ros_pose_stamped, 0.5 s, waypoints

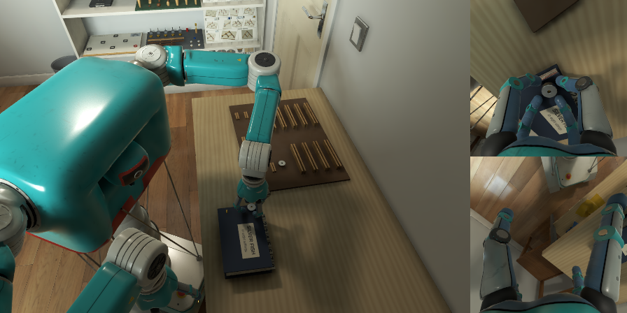R 321 -240 899, -1 -2 -100, 88 48 -2, 126, tips 0 -72 123, 95 0 110, 0 72 123, -95 0 110. L 415 89 821, 0 -1 -100, 73 68 -1, 35, tips 0 24 123, 24 0 123, 0 -24 123, -24 0 123. Base. Camera 526 -369 1549, -22 64 -74, 94 33 0
right_pose: {position: {x: 0.3208, y: -0.2404, z: 0.8995}, orientation: {x: 0.510, y: 0.860, z: -0.010, w: 0.000}}
right_gripper: {position: 0.1261}
right_thumb: {thumb_x: 0.0000, thumb_y: -0.0724, thumb_z: 0.1234}
right_index: {index_x: 0.0952, index_y: 0.0000, index_z: 0.1095}
right_middle: {middle_x: 0.0000, middle_y: 0.0724, middle_z: 0.1234}
right_ring: {ring_x: -0.0952, ring_y: 0.0000, ring_z: 0.1095}
left_pose: {position: {x: 0.4147, y: 0.0889, z: 0.8215}, orientation: {x: 0.398, y: 0.917, z: -0.004, w: 0.001}}
left_gripper: {position: 0.0351}
left_thumb: {thumb_x: 0.0000, thumb_y: 0.0244, thumb_z: 0.1235}
left_index: {index_x: 0.0240, index_y: 0.0000, index_z: 0.1231}
left_middle: {middle_x: 0.0000, middle_y: -0.0242, middle_z: 0.1229}
left_ring: {ring_x: -0.0238, ring_y: 0.0000, ring_z: 0.1229}
base: {forward: 0.0000, left: 0.0000, turn_left: 0.000}

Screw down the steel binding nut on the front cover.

right_pose: {position: {x: 0.3207, y: -0.2405, z: 0.8996}, orientation: {x: 0.510, y: 0.860, z: -0.010, w: 0.000}}
right_thumb: {thumb_x: 0.0000, thumb_y: -0.0714, thumb_z: 0.1234}
right_index: {index_x: 0.0962, index_y: 0.0000, index_z: 0.1082}
right_middle: {middle_x: 0.0000, middle_y: 0.0719, middle_z: 0.1236}
right_ring: {ring_x: -0.0970, ring_y: 0.0000, ring_z: 0.1077}
left_pose: {position: {x: 0.4154, y: 0.0891, z: 0.8219}, orientation: {x: -0.184, y: 0.983, z: 0.000, w: -0.001}}
left_gripper: {position: 0.0356}
left_index: {index_x: 0.0238, index_y: 0.0000, index_z: 0.1231}
left_middle: {middle_x: 0.0000, middle_y: -0.0243, middle_z: 0.1228}
left_ring: {ring_x: -0.0233, ring_y: 0.0000, ring_z: 0.1229}
base: {forward: -0.0001, left: 0.0001, turn_left: 0.000}
